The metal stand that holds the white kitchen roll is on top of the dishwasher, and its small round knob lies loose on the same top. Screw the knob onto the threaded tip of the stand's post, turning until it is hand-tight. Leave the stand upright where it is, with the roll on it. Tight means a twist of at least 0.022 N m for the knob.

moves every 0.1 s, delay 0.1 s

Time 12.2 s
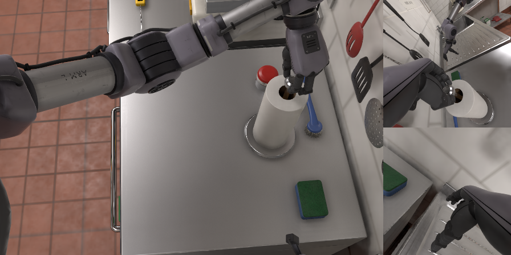C565 R577752273500600500600500508096t515488623i526605624m505606625r484606622l460602603e495665226 L557695370500600500475500597025t514475624i522436626m505435625r488457556l472460551e486653353

hold
L500500500
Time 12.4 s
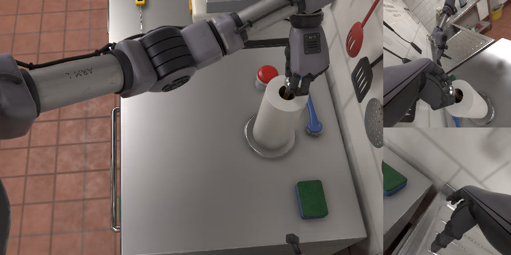C565 R577752273500600500600500508096t515488623i526605624m505606625r484606622l460602603e495665226 L557695369500600500489500599025t514475624i522436626m505435625r488457556l472460551e491648351

hold
Lt501491498i500506498m500504499
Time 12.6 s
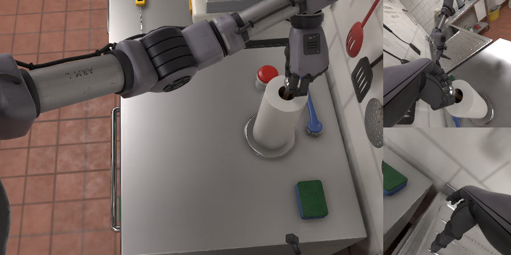C565 R577752273500600500600500508096t515488623i526605624m505606625r484606622l460602603e495665226 L556695369500600500490500600025t514475624i522436626m505435625r488457556l472460551e491648351

L501500500500502500500t500497500i500502500m500501500
L501500500500503500500t500501500i500499500m500499500
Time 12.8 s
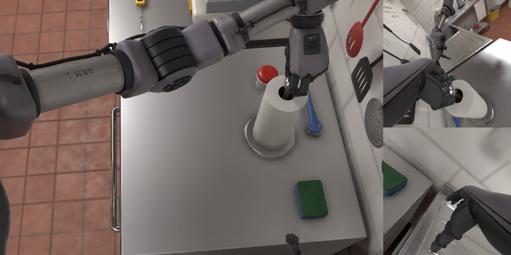C565 R577752273500600500600500508096t515488623i526605624m505606625r484606622l460602603e495665226 L556695369500600500491500600025t515475624i522436626m505435625r488457556l472460551e491648351

L502500500
L502502500500498500500t499501500i500499500m500499500
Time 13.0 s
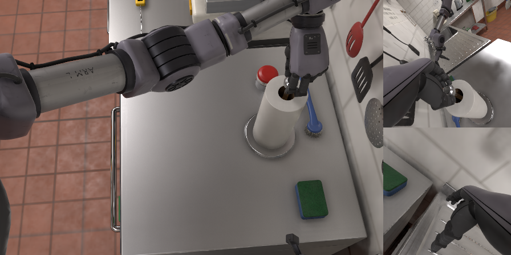C565 R577752273500600500600500508096t515488623i526605624m505606625r484606622l460602603e495665226 L557695369500600500493500600027t515476625i522435626m505434626r488457556l472460551e492647351

L502501500500486500500t499501500m500499500
L501501500500473500500t499503500i500497500m500496500
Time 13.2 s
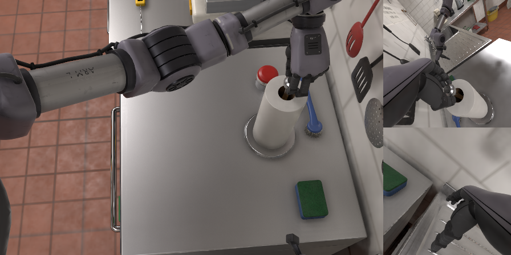C565 R577752273500600500600500508096t515488623i526605624m505606625r484606622l460602603e495665226 L557696369500600500489500599029t515478625i522434626m505433625r488457556l472460551e492647351

L500501501500460500500t500506500i501492499m500493500r500502503l500501503
L500500500500450500500t501509500i501486498m500490500r500501505l501502505
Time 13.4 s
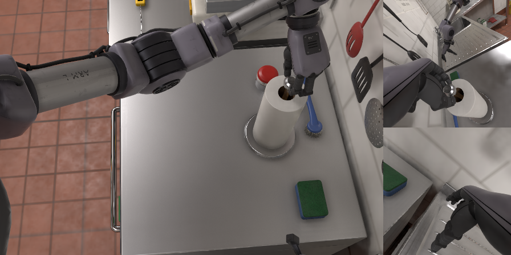C565 R577752273500600500600500508096t515488623i526605624m505606625r484606622l460602603e495665226 L557696370499600501465499594032t514479625i522432626m505431625r488457556l472460551e486653353

L500500499500447499500t501506500i501490499r500501505l501502506
L501500499500446498500t501502500i500495500r500501506l500501505
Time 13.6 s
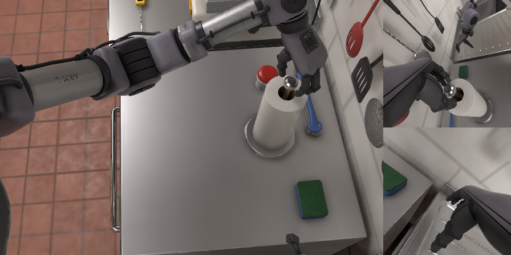C565 R577752273500600500600500508096t515488623i526605624m505606625r484606622l460602603e495665226 L557696370499600501431498573045t515484625i523424625m505425626r488458559l473462555e474661357

L501500500499445499500r500501505
L501500500499445499500t500499500i500501500r500501504l500500502
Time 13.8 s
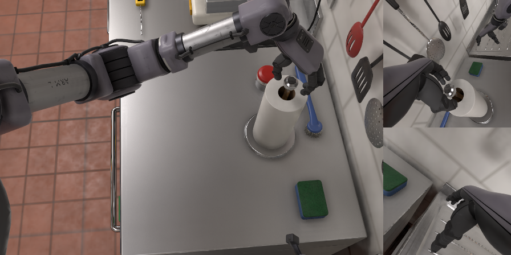C565 R577752273500600500600500508096t515488623i526605624m505606625r484606622l460602603e495665226 L557696370499600501408499540048t515485625i523421625m505423626r489459562l473462558e465667358

L501500500500445499500r500501503
L501500500501445499500l500500501
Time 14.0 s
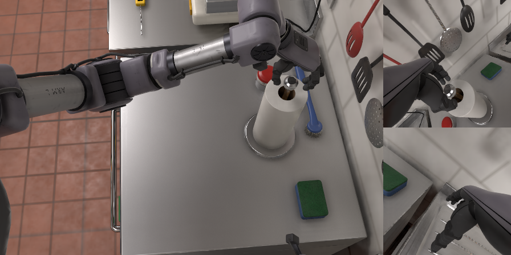C565 R577752273500600500600500508096t515488623i526605624m505606625r484606622l460602603e495665226 L558696370499600499400499500048t515485625i523422625m505422626r489459565l473462559e460673354

L501500501501444500500
L500500501501444500500
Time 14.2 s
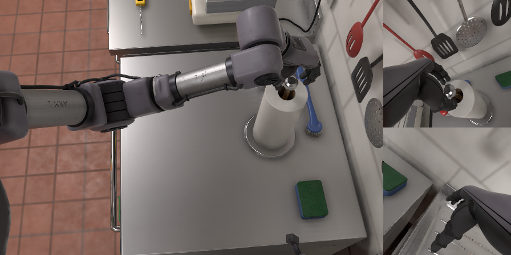C565 R577752273500600500600500508096t515488623i526605624m505606625r484606622l460602603e495665226 L558696370500600499409500459047t515485625i523422625m505422626r489460566l473462559e461678345

L500500501502446501500
L500500501501446501500t500497500i500502500m500502500
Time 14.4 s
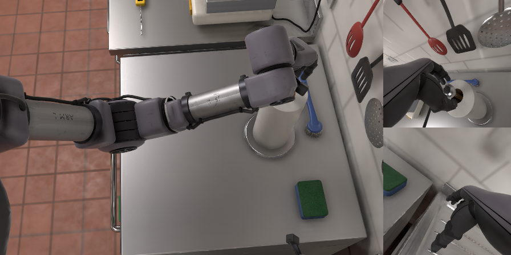C565 R577752273500600500600500508096t515488623i526605624m505606625r484606622l460602603e495665226 L558696370501600498433499426047t515485625i523422625m505422626r489460566l473462559e467680335

L500499500501445501500t500495500i500505500m500505500
L500499500501447502500t500495500m500505500
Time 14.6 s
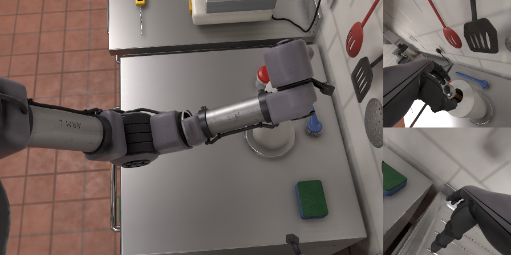C565 R577752273500600500600500508096t515488623i526605624m505606625r484606622l460602603e495665226 L558696370501600498468499405045t515483625i523423625m505423625r489460566l473462559e474678327

L500499500501456502500t500495500i500505500m500505500
L500499500501468501500t500495500i500505500m500505500
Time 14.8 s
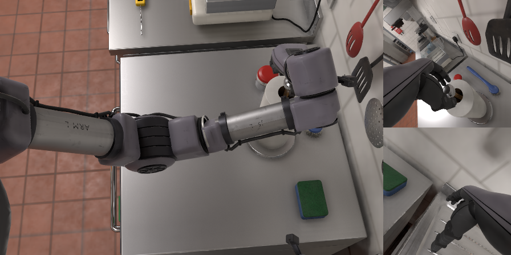C565 R577752273500600500600500508096t515488623i526605624m505606625r484606622l460602603e495665226 L558696370501600499505499400038t515480625i523426625m505427625r489460566l473462559e482674323

L499499500501483501500t500495500i500505500m500505500
Lt500495500i500505500m500505500
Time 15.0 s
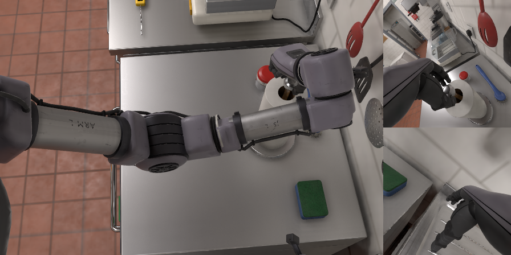C565 R577752273500600500600500508096t515488623i526605624m505606625r484606622l460602603e495665226 L557696371501600500525499403033t515478625i523429625m505430626r489460566l473462559e488669322

Lt500500499i500505500m500505500
Li500505500m500505500
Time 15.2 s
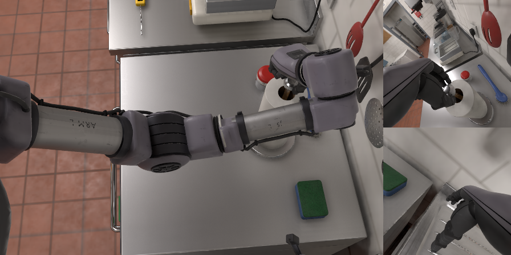C565 R577752273500600500600500508096t515488623i526605624m505606625r484606622l460602603e495665226 L557696370500600500527500404029t515476625i522432625m505433626r489460566l473462559e489668321

L500500500500503500500i500505500m500503500
L500501500500514500500i500505500m500500499
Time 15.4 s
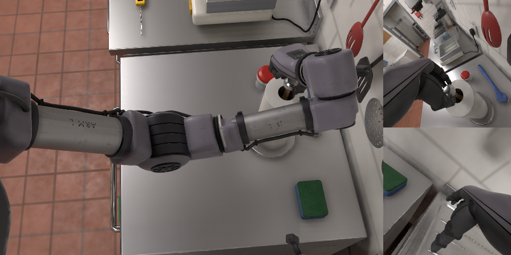C565 R577752273500600500600500508096t515488623i526605624m505606625r484606622l460602603e495665226 L557696371500600500526500404028t515478624i522435625m505435626r489460566l473462559e489668321

L501501499500527500500i500501500m500502499
L501501499500539500500t500495499i500502499m500504498r500500499
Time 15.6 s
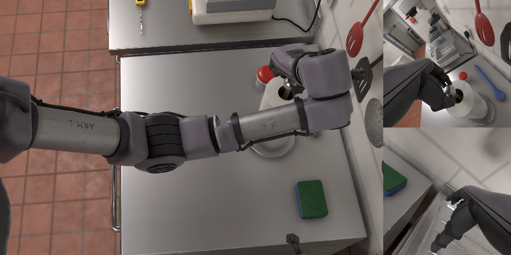C565 R577752273500600500600500508096t515488623i526605624m505606625r484606622l460602603e495665226 L557696371500600500513500401027t515478624i522437626m505435625r489460566l473462559e487670322

L500501499500550500500t501490498i500504498m500506498r500500497l500500497
L500501499500553500500t501488498i500506498m500507498
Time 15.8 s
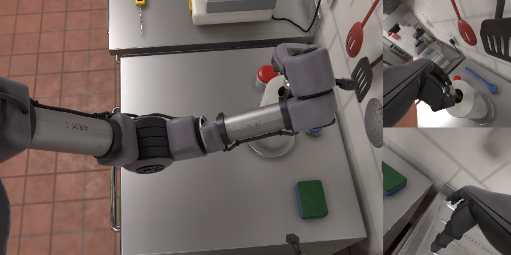C565 R577752273500600500600500508096t515488623i526605624m505606625r484606622l460602603e495665226 L558696370500600500480500402026t515477624i522436625m505435625r489460566l473462559e481675323

L500500499500554500500r500500497
L500500500499555499500r500500497l500500498
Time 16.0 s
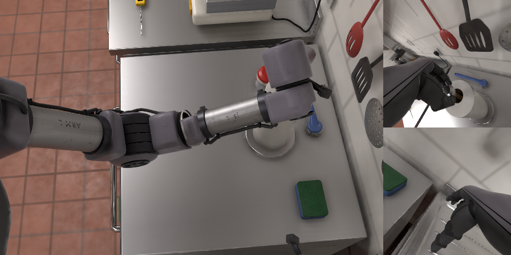C565 R577752273500600500600500508096t515488623i526605624m505606625r484606622l460602603e495665226 L558696370499600500443500418025t515476624i522437625m505436625r489460563l473462557e474679327

L499500500499555499500t500490498l500500498
L499500500499555500500i500504499r500500497l500500498
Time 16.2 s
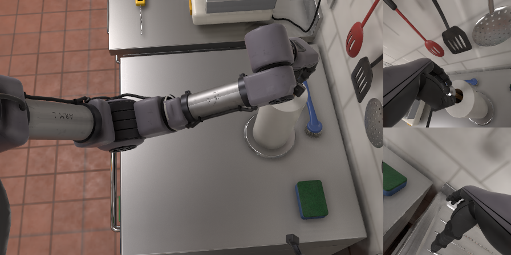C565 R577752273500600500600500508096t515488623i526605624m505606625r484606622l460602603e495665226 L558696370499600500415500448025t516476624i522437625m505436625r489460562l473462556e466680336

L499501500499554500500r500500497l500500498
L499501500499555499500
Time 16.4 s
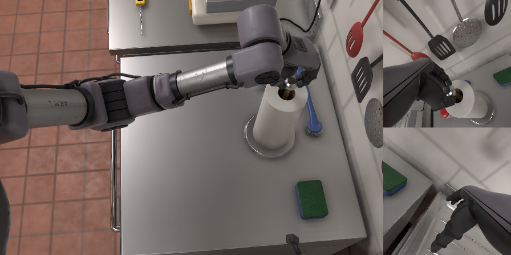C565 R577752273500600500600500508096t515488623i526605624m505606625r484606622l460602603e495665226 L558696369499600501401499487025t516476624i522437625m505436625r489460560l473462555e462677346

L499501500499553499500r500499497l500499498
L499500501499553500500
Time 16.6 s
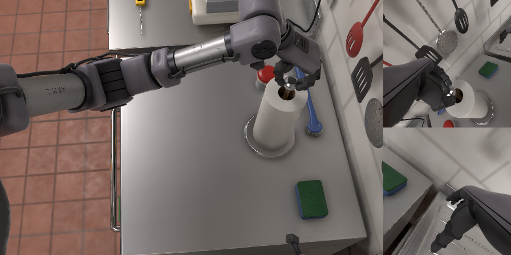C565 R577752273500600500600500508096t515488623i526605624m505606625r484606622l460602603e495665226 L558696369500600501404499527025t516476624i522437625m505436625r489460559l473462554e460672354

L499500502499554500500
L499501502499553500500t499489498r500499499l500499498
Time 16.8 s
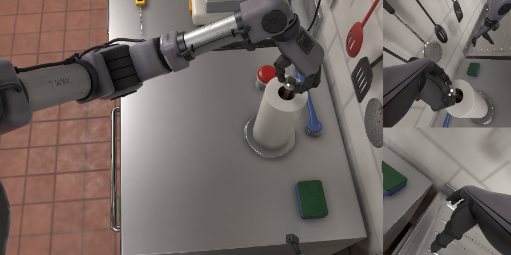C565 R577752273500600500600500508096t515488623i526605624m505606625r484606622l460602603e495665226 L557696369500600501422499563025t516476624i522437625m505436625r488459557l473461553e465667358

L499501501499553501500
L499500501499543501500
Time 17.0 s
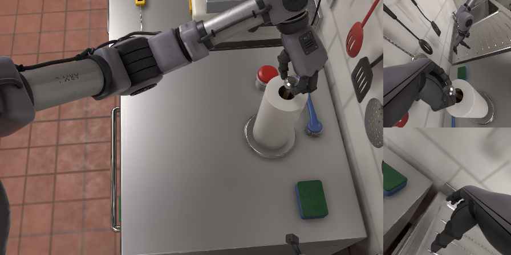C565 R577752273500600500600500508096t515488623i526605624m505606625r484606622l460602603e495665226 L557696369501600501453500588025t516476624i522437625m505436625r488459556l472461552e475661357

L499500500500532501500t499493499i500503499m500504499r500499500
L499500500500518501500t500498500i500501500m500502500r500500501l500500501
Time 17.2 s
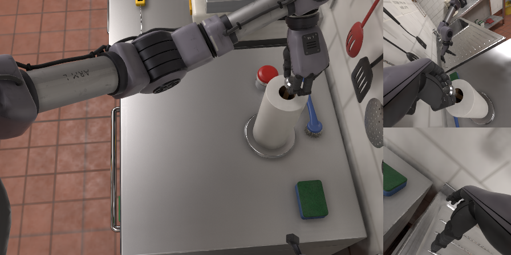C565 R577752273500600500600500508096t515488623i526605624m505606625r484606622l460602603e495665226 L557696370501600500481500598025t516476624i522437625m505436625r488458556l472461551e486653353

L500500499500508501500t500501500i500500499m500500499r500501500
Lt500501500i500499500m500500499r500501500
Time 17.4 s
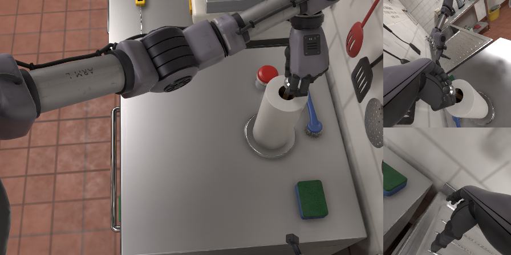C565 R577752273500600500600500508096t515488623i526605624m505606625r484606622l460602603e495665226 L557696369501600500492500600026t516476624i522436625m505435626r488458557l472461551e491648351

L500500500500498501500t500501500m500499500
L501500501500487501500t500501500i500499500m500499500
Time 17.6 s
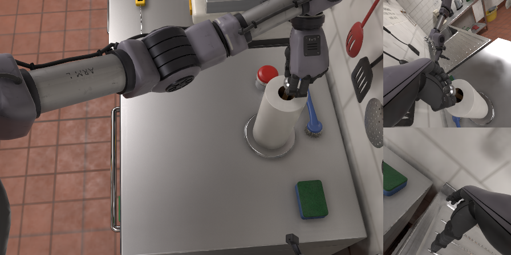C565 R577752273500600500600500508096t515488623i526605624m505606625r484606622l460602603e495665226 L557696369500600500492500600028t516478624i522435625m505435625r488459556l472461552e492647351

L501500501501473500500t500503500i500497500m500496500
L500501501501459500500t499507500i501490500m500491500r500501503l500501502
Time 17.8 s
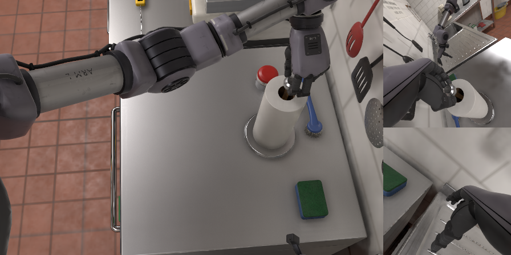C565 R578752273500600500600500508096t515488623i526605624m505606625r484606622l460602603e495665226 L557696370500600500479500598029t516478624i522434625m505434625r488459556l472461552e490649352

L500501500499450500500t499509500i501486500m500489500r500501505l500501504
L500500499499446499500t499506500i501490500r500500507l500501505
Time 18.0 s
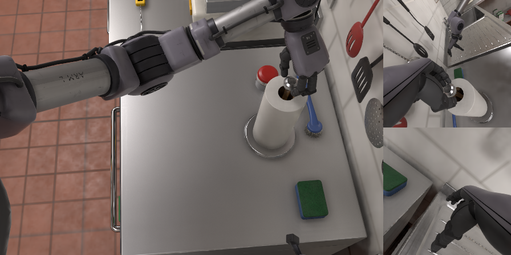C565 R577752273500600500600500508096t515488623i526605624m505606625r484606622l460602603e495665226 L557696370499600501447498585038t516482624i523428625m505429625r488459558l473461553e480658355

L500500499499446499500t499502500i500496500r500501506l500501505
L501500499499444499500t500499500i500501500r500500504l500501504
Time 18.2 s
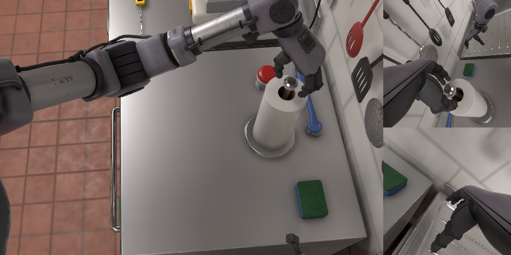C565 R577752273500600500600500508096t515488623i526605624m505606625r484606622l460602603e495665226 L557696370499600501418499557049t515486624i523421625m505423625r489460562l473462556e469665358

L501500500500445499500t500498500r500500503
L501500501500445499500
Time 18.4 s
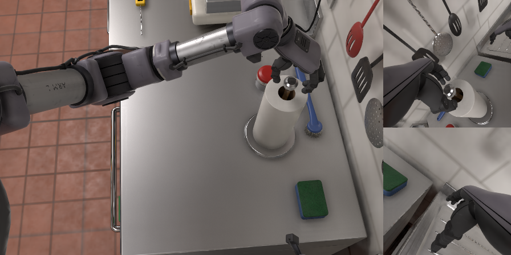C565 R577752273500600500600500508096t515488623i526605624m505606625r484606622l460602603e495665226 L558696369499600500402499520048t515485624i523422625m505423625r489460565l473462559e461670356

L501501501501445499500r500500501
L501500501501445500500
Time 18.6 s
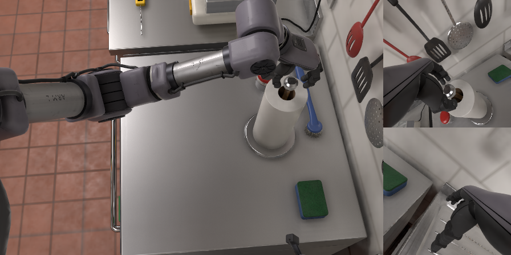C565 R577752273500600500600500508096t515488623i526605624m505606625r484606622l460602603e495665226 L558696370500600499402500479047t515484624i523422625m505423625r489460566l473463559e460676350

L500500501501445500500
L500500501501446501500
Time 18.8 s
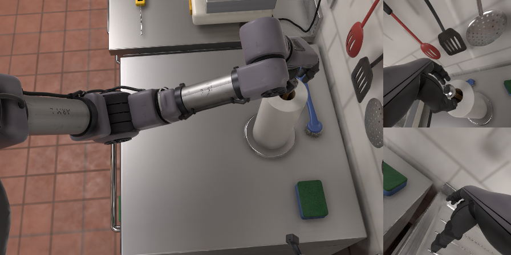C565 R577752273500600500600500508096t515488623i526605624m505606625r484606622l460602603e495665226 L558696370501600499419500442047t515484624i523422625m505423625r489460566l473463559e464679340

L500500500501444501500t500498500i500502500m500502500
L500500500501445501500t500495500i500505500m500505500
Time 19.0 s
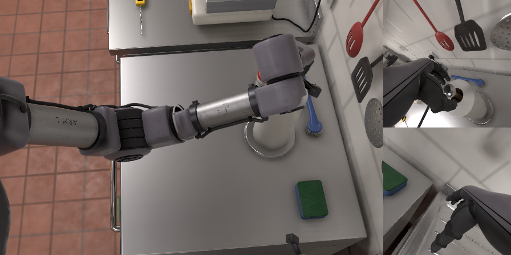C565 R577752273500600500600500508096t515488623i526605624m505606625r484606622l460602603e495665226 L558696370501600499449499414047t515484624i523422625m505423625r489460566l473463559e470680331

L500500500501448501500
L500499500501456501500t500496500i500505500m500505500
